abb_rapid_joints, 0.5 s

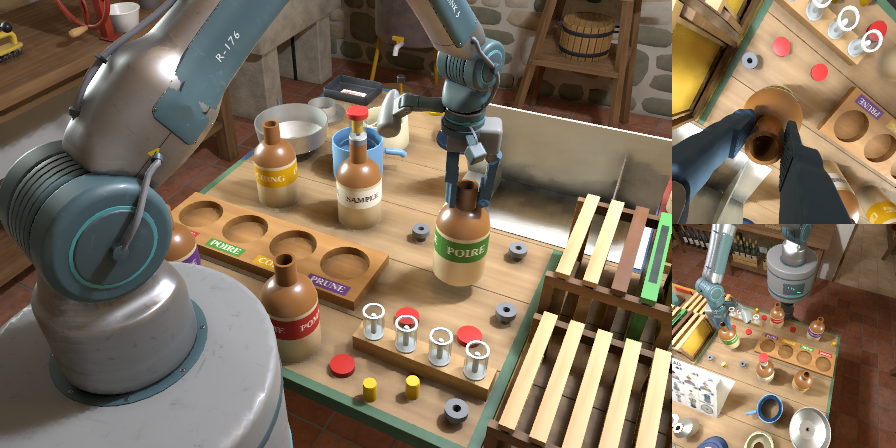R joints 43 48 94 0 39 -37, 464 -406 210, 0 1 -100, 11 99 1, 35. Torso joints 319. Base. Camera -410 -293 829, 79 9 -61, 8 -100 -4
MoveAbsJ [43.2,47.6,93.8,0.4,38.8,-37.2], vmax, fine, tool0;
g_MoveTo 34.5;
Set_torso [318.8];
Set_base [0.0,0.0,0.0];

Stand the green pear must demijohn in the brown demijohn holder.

MoveAbsJ [36.3,42.4,100.5,0.0,36.8,-29.9], vmax, fine, tool0;
g_MoveTo 24.7;
Set_base [0.0,-0.3,0.0];
